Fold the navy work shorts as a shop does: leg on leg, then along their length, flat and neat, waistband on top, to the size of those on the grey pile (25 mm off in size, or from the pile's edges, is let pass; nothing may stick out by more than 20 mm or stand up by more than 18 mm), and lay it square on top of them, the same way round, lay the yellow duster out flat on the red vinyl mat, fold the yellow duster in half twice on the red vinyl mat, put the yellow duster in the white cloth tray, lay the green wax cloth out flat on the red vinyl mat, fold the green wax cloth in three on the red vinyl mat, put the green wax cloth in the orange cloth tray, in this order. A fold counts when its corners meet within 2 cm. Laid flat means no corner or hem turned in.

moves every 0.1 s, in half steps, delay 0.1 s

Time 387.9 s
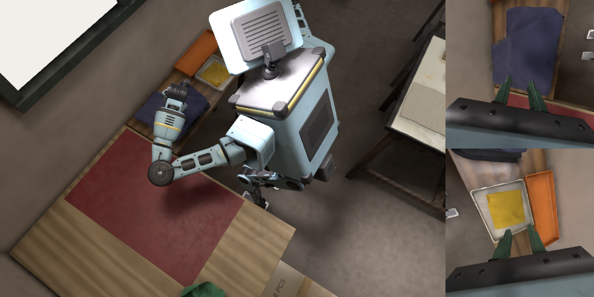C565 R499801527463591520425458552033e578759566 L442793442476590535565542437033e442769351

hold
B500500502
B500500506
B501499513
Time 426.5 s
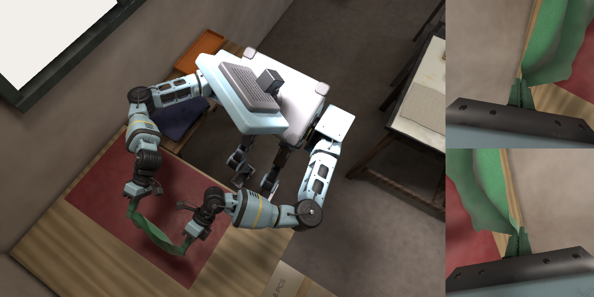C565 R416770310464557426469418451002e418758423 L464770280449557435530582549002e566757308

R483510477 L488510477
R488508484 L492508482
L496504491
hold
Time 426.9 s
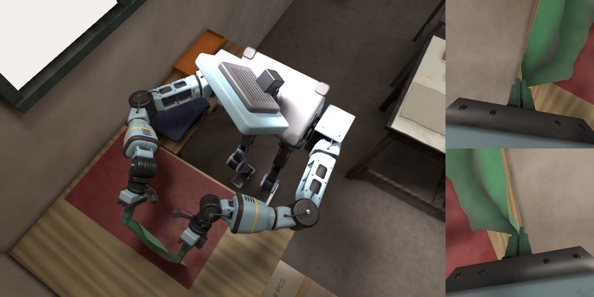C565 R413772305464557426469418451002e420759419 L461772274449557435530582549002e564758309

L500500500
hold
hold
hold
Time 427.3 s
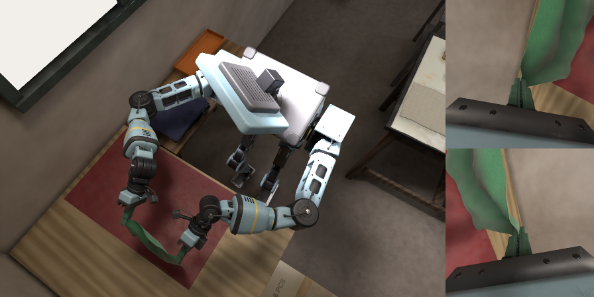C565 R412772305464557426469418452002e420759419 L461773274449557435530582548002e564758309

hold
hold
hold
hold
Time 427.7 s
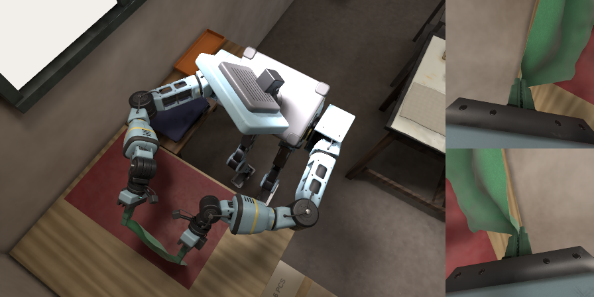C565 R412772305464557426469418451002e420759419 L461773274449557435530582548002e564758309

hold
hold
hold
hold
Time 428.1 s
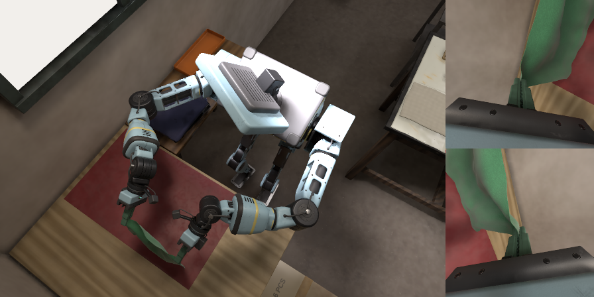C565 R412772305464557426469418452002e420759419 L461773274449557435530582548002e564758309

hold
hold
hold
hold
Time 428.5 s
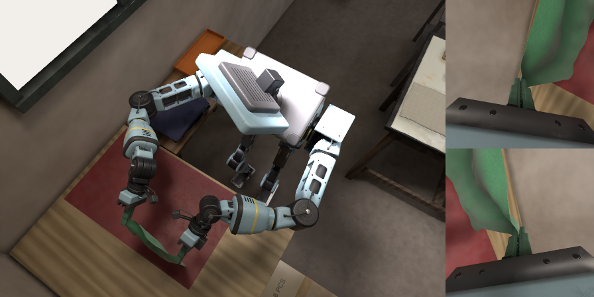C565 R412772305464557426469418452002e420759419 L461773274449557435530582548002e564758309

hold
hold
hold
hold
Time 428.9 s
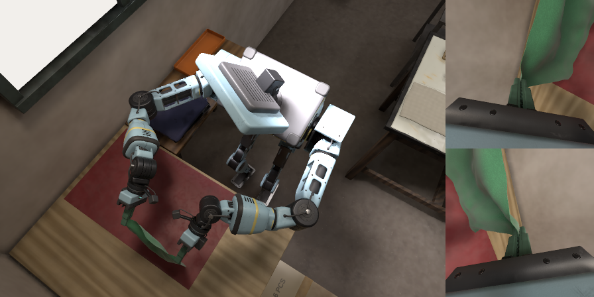C565 R412772305464557426469418451002e420759419 L461773274449557435530582548002e564758309

hold
hold
hold
hold
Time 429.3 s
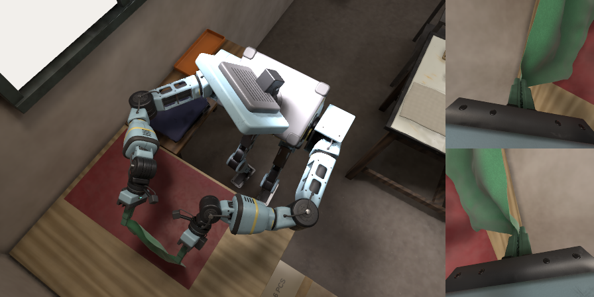C565 R412772305464557426469418451002e420759419 L461773274449557435530582548002e564758309

hold
R500510500501500503500 L502510501
R499522502501504503500 L503522504500498500500
R502534505503508504500 L507534508
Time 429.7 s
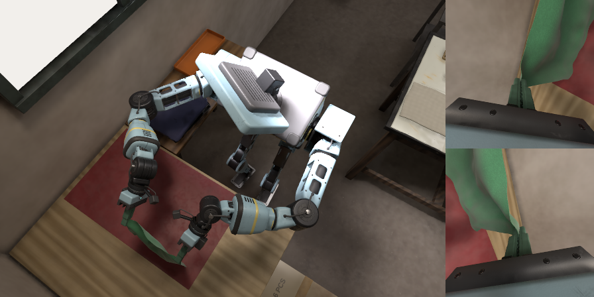C565 R413774305463557427470418451002e420760419 L461774274449557435530582549002e564759309

R504540509503510506500 L509538512499498497500e509512496
R510540515503508506500 L515540518
R511536522504508505500 L518534526501498498500
R514530528505506503500 L519532531
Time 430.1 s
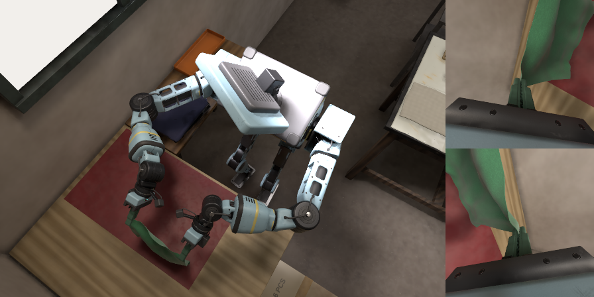C565 R414782307456557431470418452002e419763419 L464782278451557434531582549002e566762308

R517526530503506502500 L521528532501498498500
R519526531503506502500 L523526533501498498500
R521528532505506503500e495502513 L523526533502498497500
R519528531 L521530532504498497500
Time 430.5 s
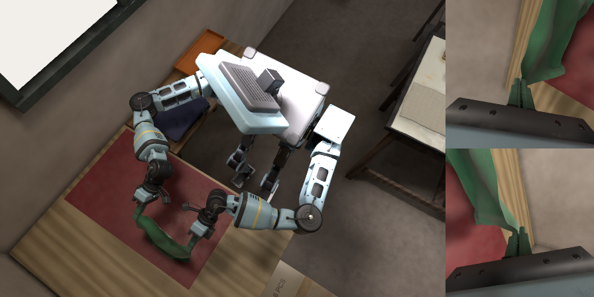C565 R418788314452558434469419451002e418765422 L468788285452558434531581549002e569766307

R520528530504502500500 L519530531504500497500
R520532530505502498500 L519530531504500497500
R520530530505502498500 L521530532504500497500
R519530531505502498500 L521530532504500497500e509508496
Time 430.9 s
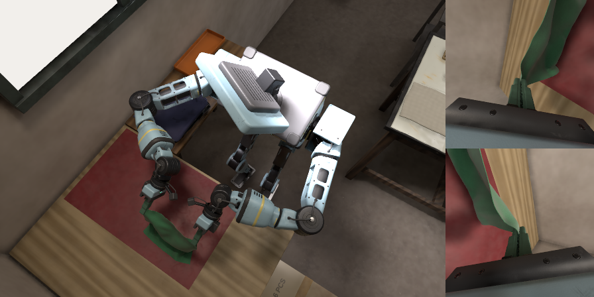C565 R422795321451560437468420449002e417767425 L473795292454561435532579552002e572769306

R519528531505502498500 L521528532505500498500
R519528531 L521528532505500498500
R521528532504500497500e496504516 L520528534504500497500
R520530534506500497500 L520530534505500496500
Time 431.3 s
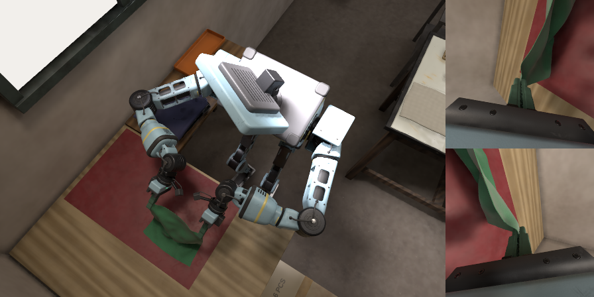C565 R426801328451563440466422447002e416770428 L477801299454563437533577554002e574772306

R521530532506500497500 L521530532507500495500
R521532532506500497500 L522532531507498495500
R521530532506500497500 L521532532506500497500
R521530532506500497500 L520530534506500497500
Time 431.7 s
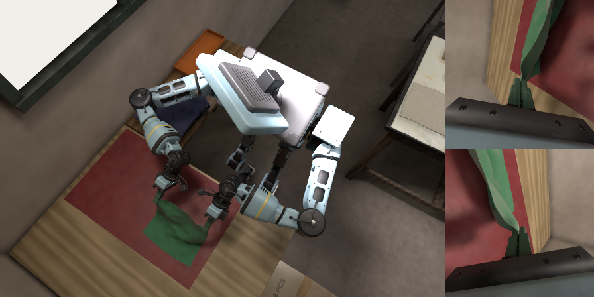C565 R431808335452567443464426443002e415771431 L482808307456567440535574557002e575775306

R519530531507500495500 L521530532506500494500
R519530531507500495500 L521530532506500494500
R520530534506500497500 L520530534506500497500
R522530535506500497500 L521530532506500497500
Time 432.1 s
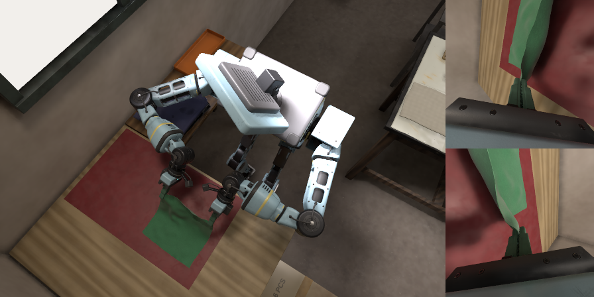C565 R435814343454571446462430440002e415774434 L486814314458571443538570560002e576779306

R523530533507500495500e500504509 L521530532507500495500e501512503
R521530532510500494500 L520530534508500493500
R518530533510500494500 L520532534510500494500
R522532535510500494500 L522532535510500494500
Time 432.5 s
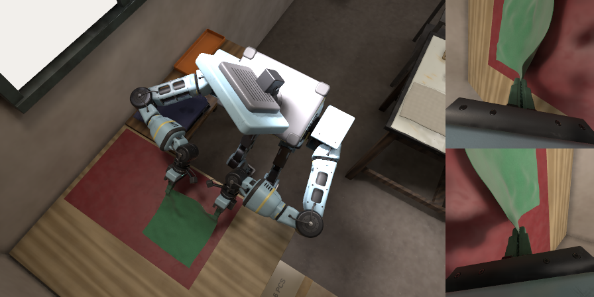C565 R440821350457576451460435436002e415776436 L491821322461576448540565564002e576783307

R523530533510500494500 L523530533510500494500
R523528533510500494500 L522528535510500494500
R522530535510500494500 L522528535511500492500
R522528535511500492500 L522530535511500492500
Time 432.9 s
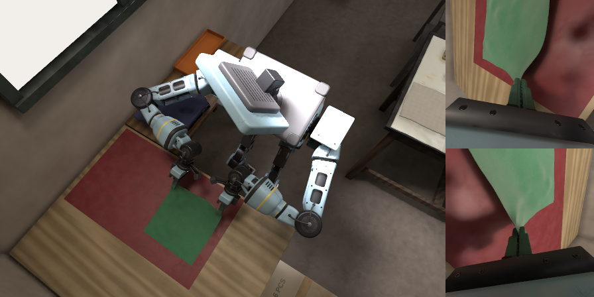C565 R445827358460581456457442431002e415778438 L496828329464581454543558569002e577787308

R522528535511500492500 L522530535511500492500e500514504
R523530536511500492500 L523530536511500492500
R524528534511500492500 L522526535511500492500
R518522529511500492500e501502503 L518522529510500494500
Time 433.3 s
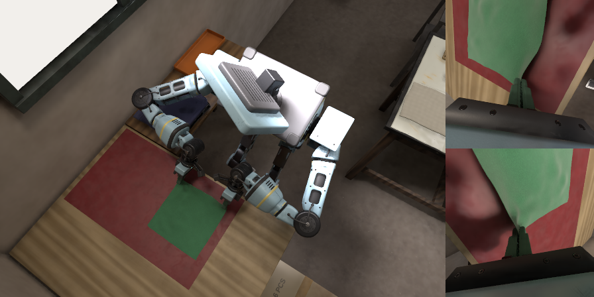C565 R450834365465586463454450427002e415781440 L501834337469586460546550573002e577791309

R513516521509500496500 L514516519507500495500
R506508510504500497500 L509508509
hold
R500500500
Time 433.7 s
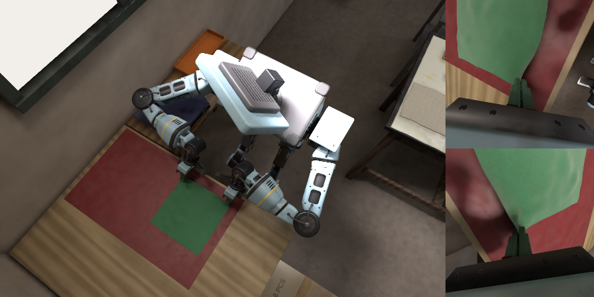C565 R452837369467589467453455425002e415782441 L503837341471589464547546575002e577794310

hold
R500500500501500498515 L500502500503500499514
R502502501506500494507 L501502503507498495507
R504504505510498490511 L502504505512498491509
R503504506513498489500 L502504505513500489500
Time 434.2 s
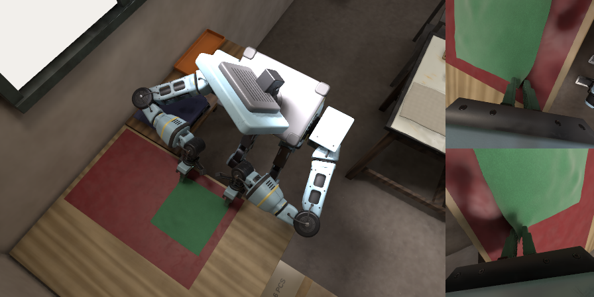C565 R452837369469590469452457424007e415781441 L503837341473590466548543577010e577794310

R503504506514498487511 L503504506514500487504
R505506507516498484500 L504506505517500486500
R505506507517500482500 L503506504519498486500
R503506506519500483500 L503506504519498486500
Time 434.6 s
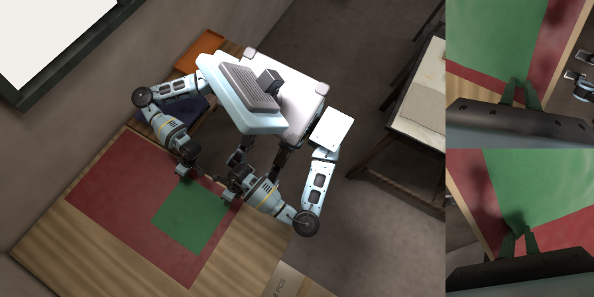C565 R453838371479595478449470419019e414780441 L504838342482595477551530581020e577794311

R503508506519498483500 L503506506519500486500
R506506510515498485500 L505506507516500488500
R508504514511500488506 L505504507513500489505
R508504514509500489500 L507504508510500490500
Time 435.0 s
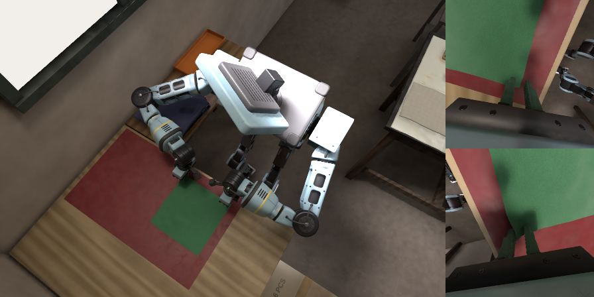C565 R454839373491599491447488416019e415780440 L505840343492599490552513584020e576795311

R508506514509500489500 L505504507509500491497
R505508507508500493497 L502506505508500493500
R501508503506500497500 L501508503506500497500
L502506501504500497500
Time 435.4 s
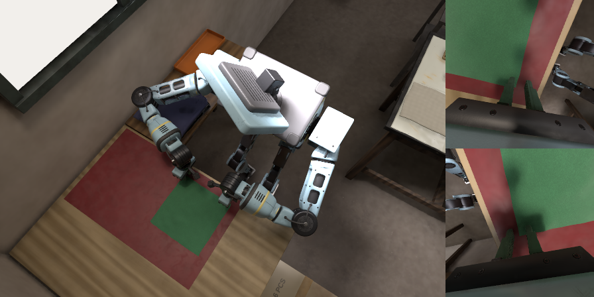C565 R456841375499600498447497415022e415781441 L506841345499600498553503585022e575795312

R500498500 L501498498
R499478497497500501500e496484500 L499478497497500501500
R496456491496500503503 L495458493494500503504e493472492
R482452471495500504500 L483452472494500503500
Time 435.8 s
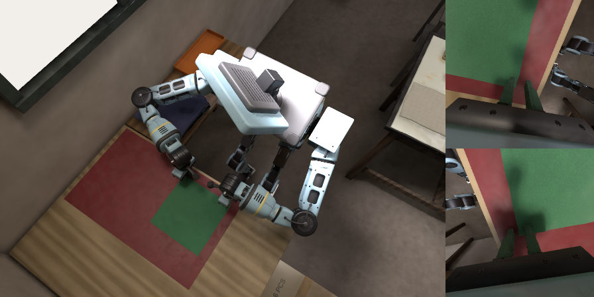C565 R456839375499600498447498415022e414779441 L506839345499600499553502585022e575795312

R468458450494500503504 L469458448495500504508
R462462440495500502500 L463462436495500504500
R461462439496500503504 L462462433495500504503
R461460439495500504500 L463462436494500503500
